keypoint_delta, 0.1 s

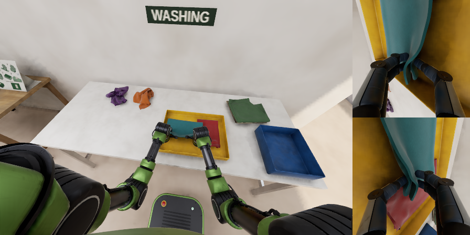R 157 814 460, 12 72 69, 12 -70 71, 16, tips 0 -18 145, 12 16 146, -12 15 146. L -54 824 493, 17 72 68, -18 70 -69, 10, tips 0 14 145, 12 -13 146, -12 -13 146. Base. Head 8 52. Camera 861, 0 79 61, 100 0 0

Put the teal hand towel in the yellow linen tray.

R500496505497518481503482518t500487501i500512500m500513500 L501496505493523477505478522t500518500i500484500m500484500 B500500500
